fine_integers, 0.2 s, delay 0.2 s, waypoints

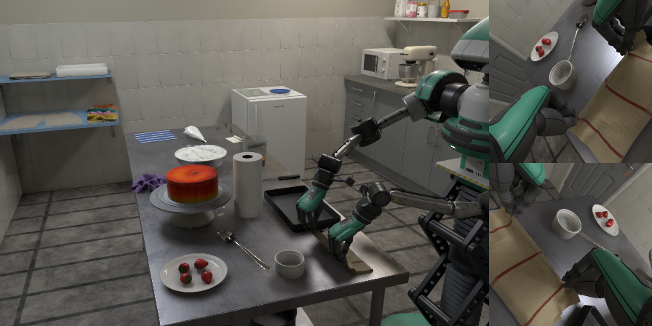R 600 -80 902, -10 -3 -99, 94 32 -10, 0, tips 14 46 125, 23 51 126, 1 49 127, -13 47 122, -28 48 110. L 601 103 904, -9 3 -100, -93 36 10, 0, tips 14 -46 124, 22 -52 126, 3 -50 126, -12 -47 122, -28 -49 109. Base. Camera 1228 1047 1594, -31 -89 -34, -94 33 -1
60043,-7982,90182,-17888,-25034,1253,0,1374,4618,12459,2251,5135,12601,149,4944,12651,-1292,4699,12191,-2779,4840,10956,60126,10317,90393,17400,-25444,-1217,0,1364,-4580,12409,2155,-5190,12614,269,-4994,12612,-1225,-4732,12193,-2767,-4878,10879,0,0,0

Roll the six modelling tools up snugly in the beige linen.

60728,-8046,88031,-18017,-25181,1034,0,1965,8161,10611,1832,2920,11559,524,3764,11969,-1292,4693,12191,-2771,4837,10957,60693,10250,88225,17470,-25560,-1042,81,1960,-7789,10621,1897,-3024,11566,487,-3907,11994,-1226,-4729,12195,-2716,-4951,10965,11,0,-1
